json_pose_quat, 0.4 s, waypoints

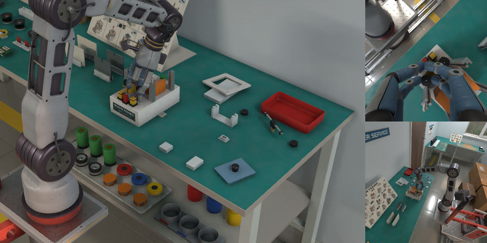R 682 16 120, -27 27 -93, 70 71 0, 0, tips 18 -8 142, 18 3 141, -18 17 146, -18 -17 146. Base. Camera -389 -1053 1100, 62 51 -59, 64 -76 2
{"arm": {"position": [0.682, 0.016, 0.120], "rotation": [0.178, -0.371, -0.909, -0.073], "gripper": 0.000, "thumb": [0.018, -0.008, 0.142], "index": [0.018, 0.003, 0.141], "middle": [-0.018, 0.017, 0.146], "ring": [-0.018, -0.017, 0.146]}, "base": [0.000, 0.000, 0.000]}

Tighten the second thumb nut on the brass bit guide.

{"arm": {"position": [0.687, 0.018, 0.120], "rotation": [0.163, -0.507, -0.841, -0.099], "thumb": [0.018, 0.004, 0.137], "index": [0.018, -0.013, 0.132], "middle": [-0.018, -0.014, 0.130], "ring": [-0.018, 0.014, 0.129]}}
